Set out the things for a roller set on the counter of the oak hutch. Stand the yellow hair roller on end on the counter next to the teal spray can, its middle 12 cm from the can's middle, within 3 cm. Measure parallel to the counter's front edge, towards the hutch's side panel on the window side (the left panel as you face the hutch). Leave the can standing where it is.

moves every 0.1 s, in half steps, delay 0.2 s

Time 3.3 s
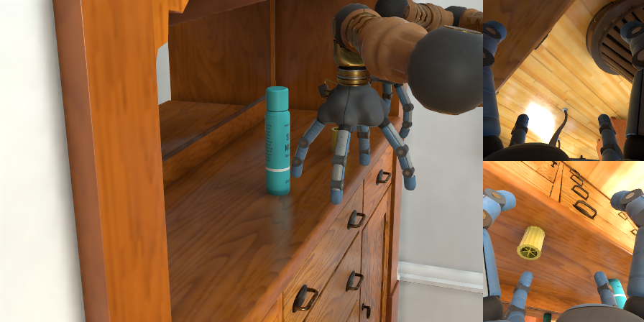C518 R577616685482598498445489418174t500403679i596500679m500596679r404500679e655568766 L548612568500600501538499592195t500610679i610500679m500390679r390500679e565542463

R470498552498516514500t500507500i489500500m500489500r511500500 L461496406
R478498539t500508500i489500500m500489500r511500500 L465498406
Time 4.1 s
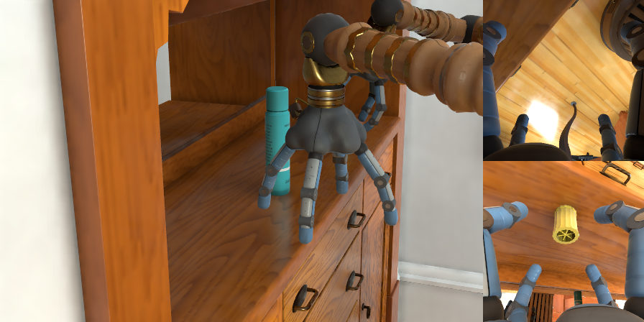C518 R565616701466594500433476430127t500422679i569500679m500569679r431500679e666574768 L530612524501600501538499592195t500610679i610500679m500390679r390500679e596548443

Rt500512500i488500500m500488500r512500500 L494498485
Rt500512500i494500500m500494500r506500500 L500498498
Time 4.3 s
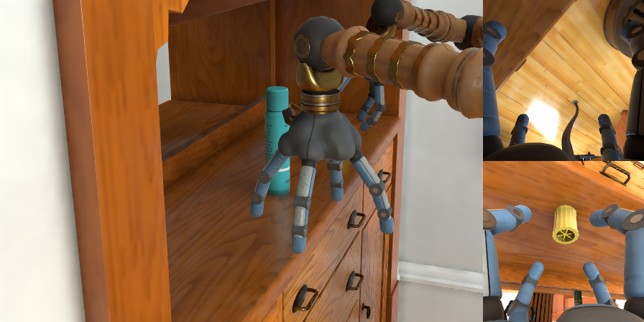C518 R565616701466594500433476430117t500427679i563500679m500563679r437500679e666574768 L528612519501600501538499592195t500610679i610500679m500390679r390500679e599549442

Rt500512500i495500500m500495500r505500500 L502498500
Rt500504499i498500499m500498499r502500499
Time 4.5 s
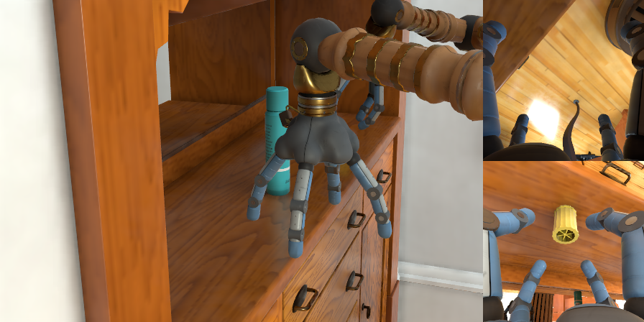C518 R565616701466594501433476430100t500435679i555500679m500555679r445500679e666574768 L526612515501600501538499592195t500610679i610500679m500390679r390500679e600549442

Rt500506498i488500497m500488497r512500497
Rt500503500i499500500m500499500r501500500
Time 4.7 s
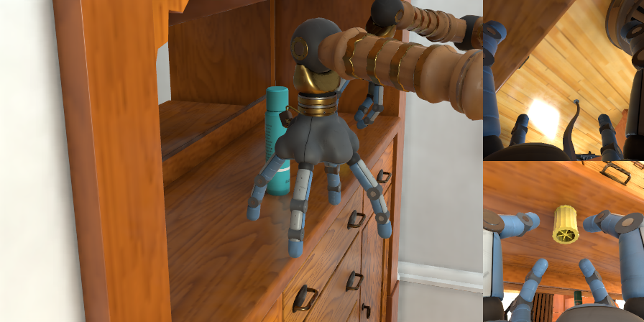C518 R565616701466594501433476430092t500441679i552500679m500552679r448500679e665574768 L526612515500600500538500592195t500610679i610500679m500390679r390500679e600549442

Rt500504500 L504496503
R504498501t500503501
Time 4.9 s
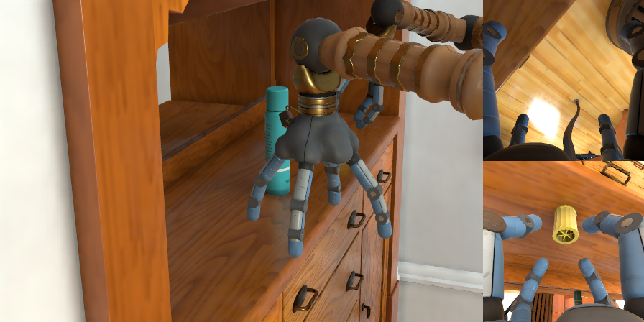C518 R565616701466594501433476430085t500445678i549500678m500549678r451500678e665574768 L526612515500600500538500592195t500610679i610500679m500390679r390500679e600549442

hold
Rt500502500 L504498501
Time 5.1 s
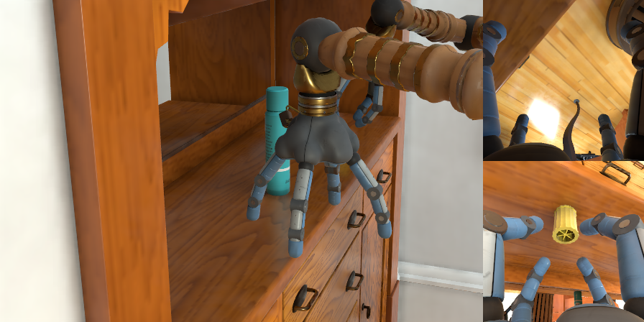C518 R565616701466594501433476430080t500448679i547500679m500547679r453500679e665574768 L526612515500600500538500592195t500610679i610500679m500390679r390500679e600549442

hold
hold
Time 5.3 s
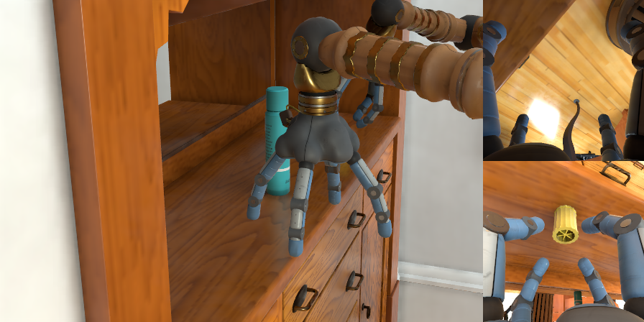C518 R566616701466594501433476430080t500450679i549500679m500549679r451500679e666574768 L526612515500600500538500592195t500610679i610500679m500390679r390500679e600549442

R490516497e492504499
R480536495e484514496
R483550494500498500500
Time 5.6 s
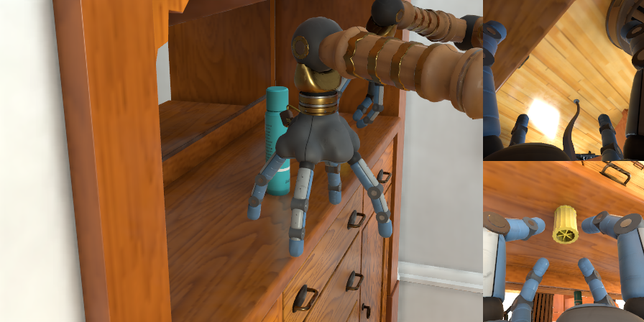C518 R566616701466594501433476430080t500450679i549500679m500549679r451500679e666574768 L526612515500600500538500592195t500610679i610500679m500390679r390500679e600549442

R492554497
R498544500
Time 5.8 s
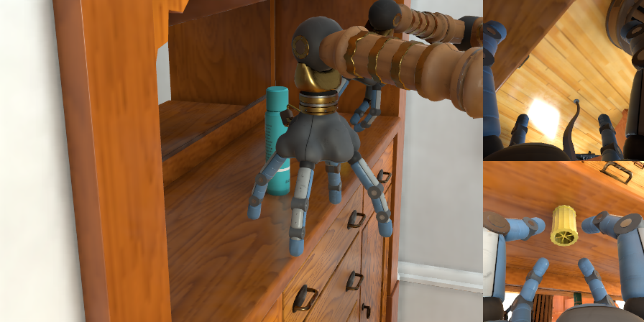C518 R563619701466594500433476430080t500450679i549500679m500549679r451500679e664575767 L526612515500600500538500592195t500610679i610500679m500390679r390500679e600549442

R504530501
R506514501
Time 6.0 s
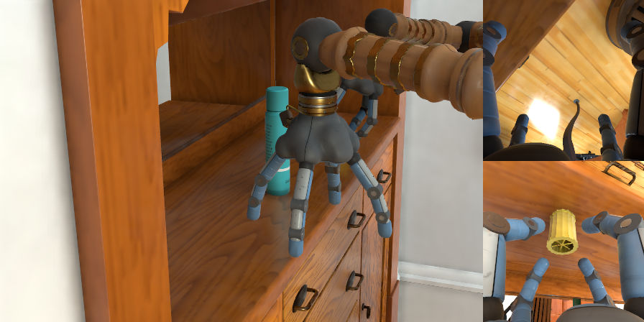C518 R562626700466594500433476429080t500450679i549500679m500549679r451500679e663579767 L526612515500600500538500592195t500610679i610500679m500390679r390500679e600549442

hold
hold
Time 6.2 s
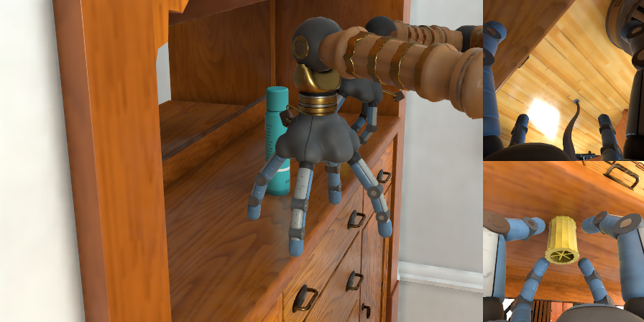C518 R562629700466594500433476429080t500450679i549500679m500549679r451500679e664582766 L526612515500600500538500592195t500610679i610500679m500390679r390500679e600549442

Rt500502500i497500500m500497500r503500500
Rt500508500i491500500m500491500r509500500
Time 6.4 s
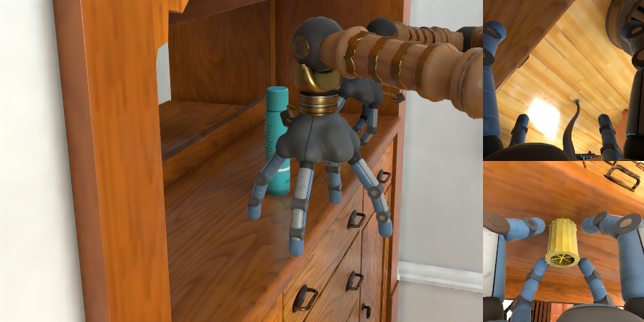C518 R562630700466594500433476429080t500450679i549500679m500549679r451500679e664582766 L526612515500600500538500592195t500610679i610500679m500390679r390500679e600549442

Rt500512500i488500500m500488500r512500500
Rt500512500i487500500m500487500r513500500
Rt500512500i487500500m500487500r513500500
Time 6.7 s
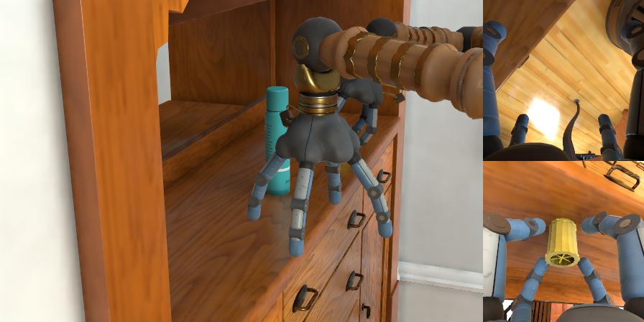C518 R562630700466594500433476429075t500453679i547500679m500547679r453500679e664582766 L526612515500600500538500592195t500610679i610500679m500390679r390500679e600549442

Rt500512500i487500499m500487499r513500499
Ri496500499m500496499r505500499
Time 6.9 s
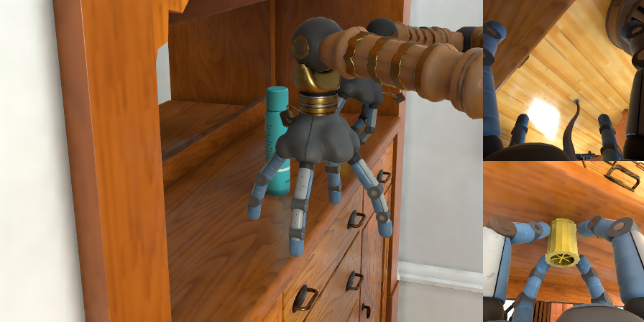C518 R562630700466594500433476429058t500461679i539500679m500539679r461500679e664582766 L526612515500600500538500592195t500610679i610500679m500390679r390500679e600549442

Rt500502498i494500497m500494497r506500497
Rt500505496i488499494m500488494r512500494
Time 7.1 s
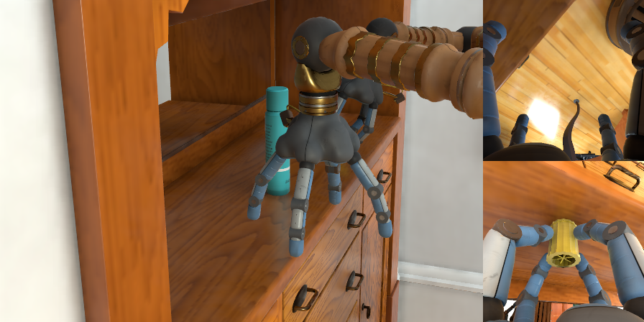C518 R562630700466594500433476429047t500467679i533500680m500533680r467500680e664582766 L526612515500600500538500592195t500610679i610500679m500390679r390500679e600549442

Rt500508494i484499492m500484492r516499492
Ri485500493m500486493r514500493
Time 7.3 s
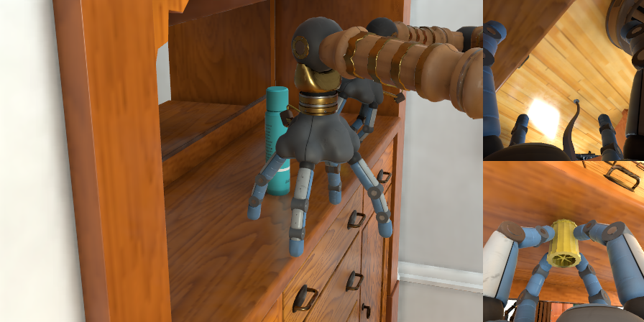C518 R562630700466594500433476429046t500468680i533501680m500533680r467500680e664582766 L526612515500600500538500592195t500610679i610500679m500390679r390500679e600549442

hold
R502498500m499488495r513501494
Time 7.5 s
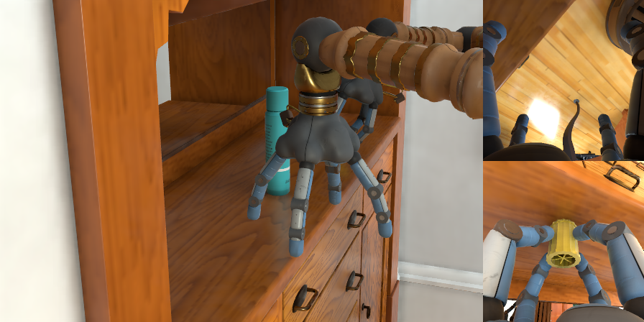C518 R562630700466594500433476429045t500467679i532500679m500532678r468500679e664582766 L526612515500600500538500592195t500610679i610500679m500390679r390500679e600549442

R502490500
R502480502
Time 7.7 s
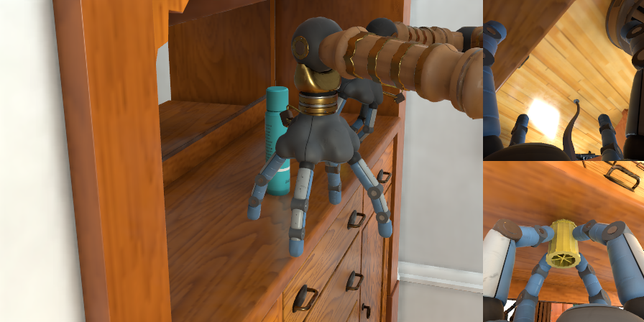C518 R562630700466594500433476429044t500467678i532500679m500531678r468499678e664582766 L526612515500600500538500592195t500610679i610500679m500390679r390500679e600549442

R504472503
R504468503
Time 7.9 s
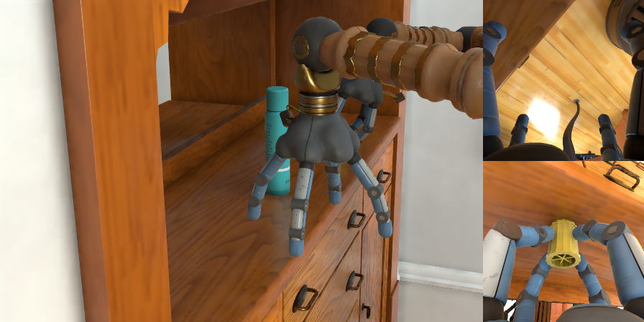C518 R562629700466594500433476429044t500467678i532500679m500531678r468499678e664582766 L526612515500600500538500592195t500610679i610500679m500390679r390500679e600549442

R502474500
R502482500e494482501
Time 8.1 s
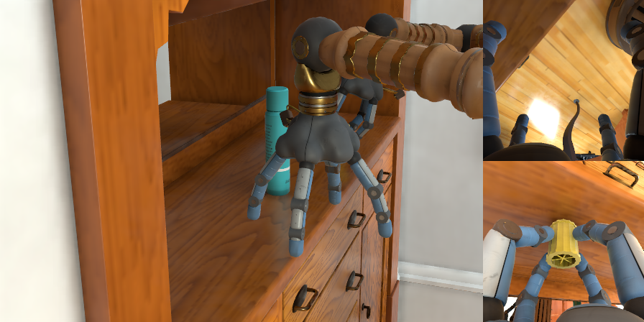C518 R562627700466594500433476429044t500467678i532500679m500531678r468499678e664580766 L526612515500600500538500592195t500610679i610500679m500390679r390500679e600549442

R502492500
R502496500
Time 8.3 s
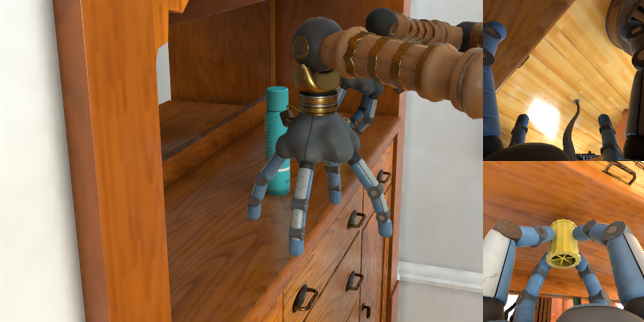C518 R562623700466594500433476429044t500467678i532500679m500531678r468499678e663579767 L526612515500600500538500592195t500610679i610500679m500390679r390500679e600549442

hold
hold
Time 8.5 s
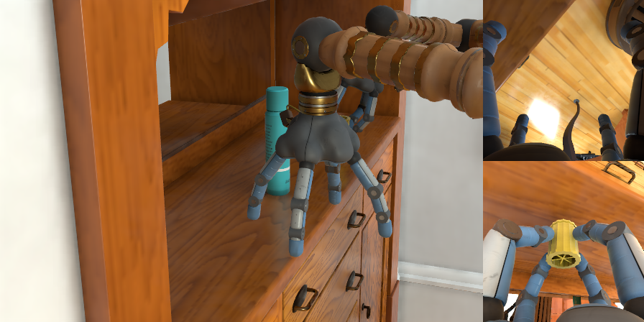C518 R562622700466594500433476429044t500467678i532500679m500531678r468499678e663577767 L526612515500600500538500592195t500610679i610500679m500390679r390500679e600549442

R497496477500504500500
R491494448500508500500
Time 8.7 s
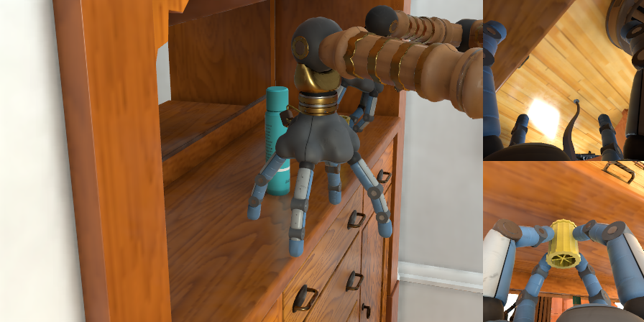C518 R562622700466594500433476429044t500467678i532500679m500531678r468499678e663577767 L526612515500600500538500592195t500610679i610500679m500390679r390500679e600549442

R483494421500510498500
R479494402500514498500e387488468
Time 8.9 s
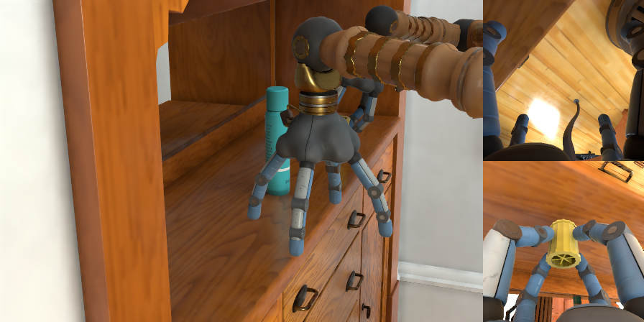C518 R562622698466594500432476430044t500467678i532500679m500531678r468499678e661577767 L526612515500600500538500592195t500610679i610500679m500390679r390500679e600549442

R479496394500514498500i485499493m500488495e377486456
R479498392500514498500e380490451
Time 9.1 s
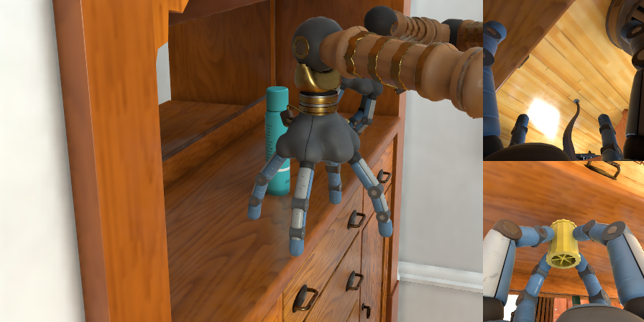C518 R559621687467594502429476434044t500467678i532500679m500531678r468499678e652576764 L526612515500600500538500592195t500610679i610500679m500390679r390500679e600549442

R479498392498514500500e382494437
R479496392498514500500e385492429
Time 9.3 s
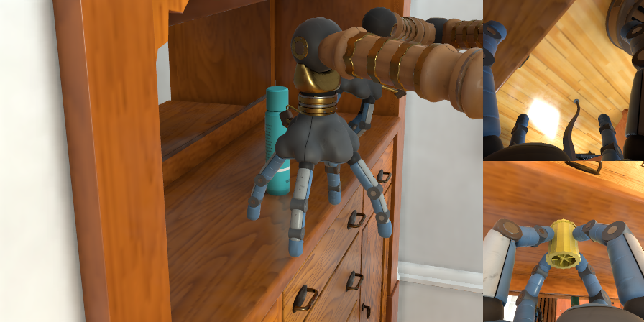C518 R556621675468595504425477438044t500467678i532500679m500531678r468499678e638574760 L526612515500600500538500592195t500610679i610500679m500390679r390500679e600549442

R479498394498512500500e392486424
R479500394498512500500e398456421
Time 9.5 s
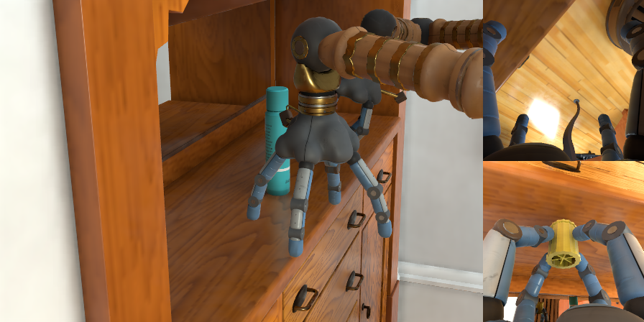C518 R554621663468595506421477443044t500467678i532500679m500531678r468500678e625573753 L526612515500600500538500592195t500610679i610500679m500390679r390500679e600549442

R479498394498512500500e403450414
R479496394498510500500e410472407
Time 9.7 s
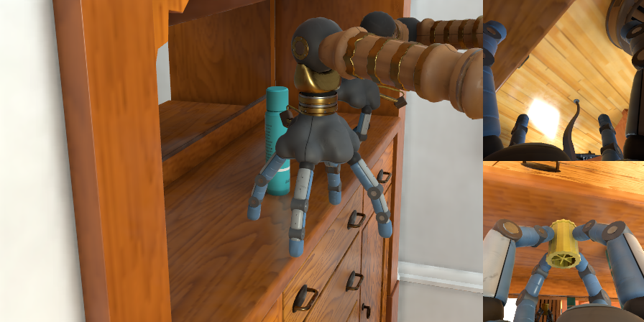C518 R551621652469595507418478447044t500467678i532500679m500531678r468500678e613572744 L526612515500600500538500592195t500610679i610500679m500390679r390500679e600549442

R479498394498510500500
R476498396498510500500e425474399
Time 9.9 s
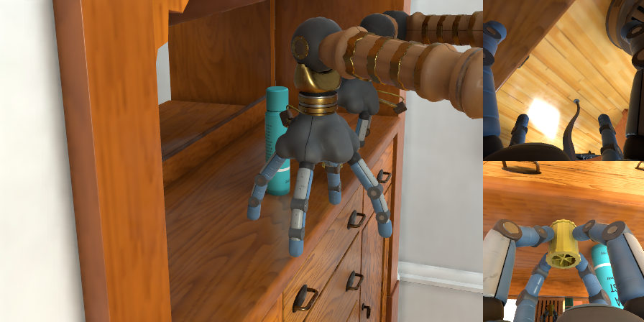C518 R549621640470595509416478451044t500467678i532500679m500531678r468500678e602566735 L526612515500600500538500592195t500610679i610500679m500390679r390500679e600548442

R472500397498510500500e433454400
R468498399500508500500e442468399
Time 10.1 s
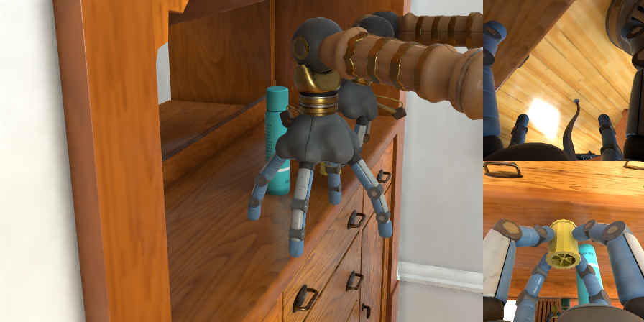C518 R546621628471595510414479454044t500467678i532500679m500531678r468500678e593565725 L526612515500600500538500592195t500610679i610500679m500390679r390500679e600549442

R461498402498506500500e450492398
R453498406498504500500e457500401
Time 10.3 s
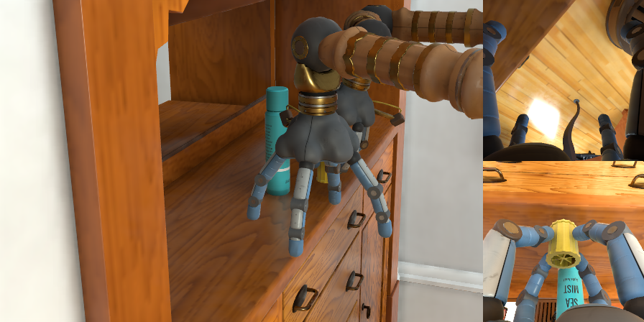C518 R543621617472595511412479458044t500467678i532500679m500531678r468500678e586559713 L526612515500600500538500592195t500610679i610500679m500390679r390500679e600549442

R439500421498502502500e466502410
R422500434e475504420
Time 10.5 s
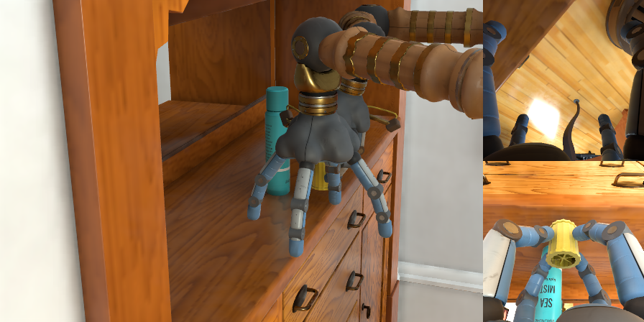C518 R538621605473596512411480460044t500467678i532500679m501531678r468500678e580558702 L526612515500600500538500592195t500610679i610500679m500390679r390500679e600548442

R409504461e483504437
R401506488e488504454
